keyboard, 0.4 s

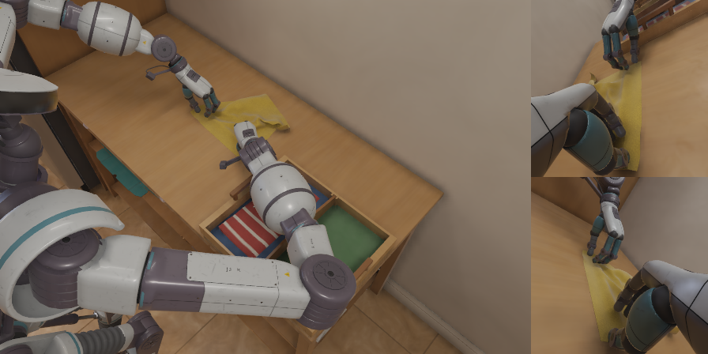R -81 1086 908, -5 95 31, -17 -32 93, 29, tips 21 33 153, 29 83 154, 6 84 155. L -236 1093 1090, 3 100 0, -92 3 39, 20, tips 20 -38 154, 29 -78 154, 6 -78 154. Base. Camera 1114, -1 81 59, 100 1 0

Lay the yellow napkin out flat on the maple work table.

R> a28 f1 s24 z7 thumb 0 -1 1 L> a31 r1 s23 z6 thumb 1 0 0 index 1 0 1
